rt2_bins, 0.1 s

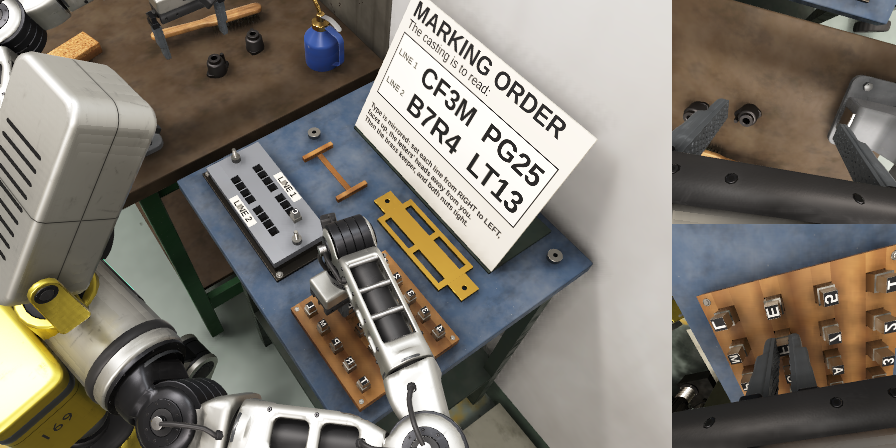R 347 -225 32, 0 0 -100, 97 -24 0, 12. L 518 323 164, 0 0 -100, -97 23 0, 110. Base. Camera 52 -487 912, 38 37 -85, 67 -74 -2

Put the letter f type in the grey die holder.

0 129 129 139 128 128 128 255 128 128 128 128 128 128 0 128 128 128
